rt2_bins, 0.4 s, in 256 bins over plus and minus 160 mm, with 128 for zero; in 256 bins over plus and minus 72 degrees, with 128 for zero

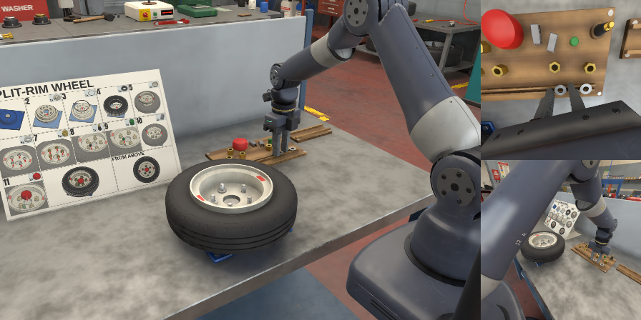R 611 -31 30, 0 0 -100, 22 -98 0, 29. Base. Camera -202 661 573, 73 -49 -48, -55 -83 2

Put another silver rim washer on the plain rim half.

0 128 128 127 128 128 128 255 128 128 128
